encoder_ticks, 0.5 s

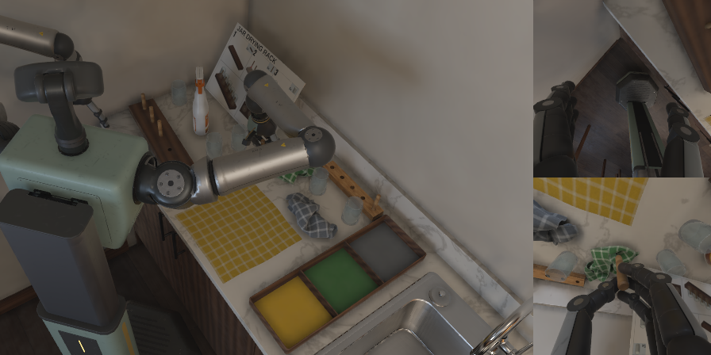R joints 125 66 -120 119 -80 -2 69, 506 -375 1098, 27 -9 -96, 30 95 0, 0, tips 0 -9 144, 23 3 146, 0 8 146, -23 -2 145. L joints 140 37 -139 128 -56 21 -100, 432 220 1095, 0 0 -100, 0 -100 0, 126, tips 0 76 145, 23 -74 147, 0 -74 147, -23 -74 147. Torso joints 815. Base. Camera -668 -554 2320, 64 9 -76, 22 -97 8
3467,2797,686,3407,1142,2020,2829,0,0,-9,144,23,3,146,0,8,146,-23,-2,145,3640,2472,463,3501,1411,2292,910,126,0,76,145,23,-74,147,0,-74,147,-23,-74,147,815,0,0,2048

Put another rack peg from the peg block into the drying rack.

3416,2659,726,3458,1201,2025,2874,0,0,-4,142,23,-1,144,0,4,145,-23,-2,145,3641,2473,463,3501,1410,2294,910,126,0,76,145,23,-74,147,0,-74,147,-23,-74,147,814,0,0,2048
